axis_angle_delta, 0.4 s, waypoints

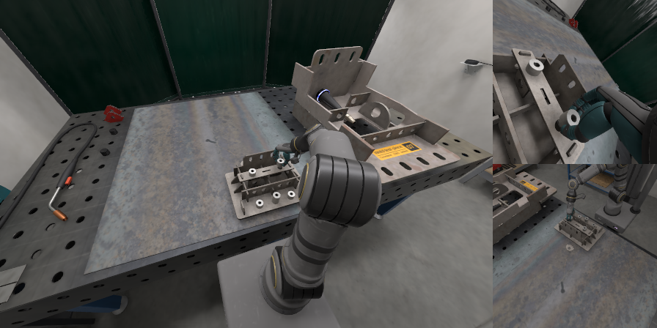R 433 -149 128, 0 0 -100, 93 36 0, 24, tips 13 21 104, 18 58 105, 3 57 104. Base. Camera 16 134 628, 65 -21 -73, -30 -95 0

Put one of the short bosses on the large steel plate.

position: 0.7 0.2 3.0; rotation: 0.03 0.02 -1.00 1.0; gripper: 0.9; thumb: 0.1 1.0 -0.2; index: 0.0 -0.6 -0.1; middle: 0.0 -0.1 0.0
